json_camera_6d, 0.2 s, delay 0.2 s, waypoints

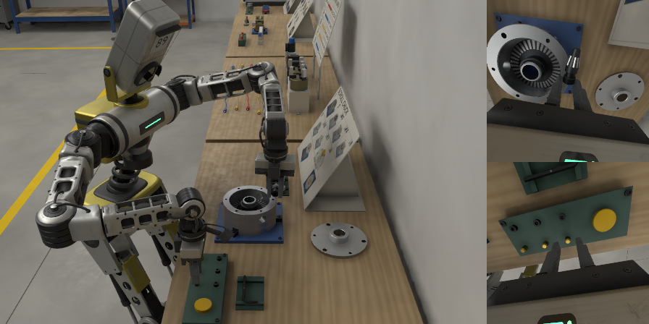R -117 278 1254, 3 87 49, -4 49 -87, 30. L 93 91 1478, 2 87 49, 99 7 -15, 21. Base. Camera 912, -2 -87 -48
{"right": {"position": [-0.117, 0.278, 1.254], "rotation": [0.999, -0.003, -0.047, -0.039, 0.487, -0.873], "gripper": 0.030}, "left": {"position": [0.093, 0.091, 1.478], "rotation": [0.163, -0.485, 0.859, 0.986, 0.066, -0.151], "gripper": 0.021}, "base": [0.000, 0.000, 0.000]}

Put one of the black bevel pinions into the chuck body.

{"right": {"position": [-0.118, 0.278, 1.254], "rotation": [0.998, 0.001, -0.055, -0.048, 0.486, -0.873], "gripper": 0.030}, "left": {"position": [0.092, 0.139, 1.395], "rotation": [-0.298, -0.453, 0.840, 0.954, -0.164, 0.250], "gripper": 0.000}, "base": [0.000, 0.000, 0.000]}
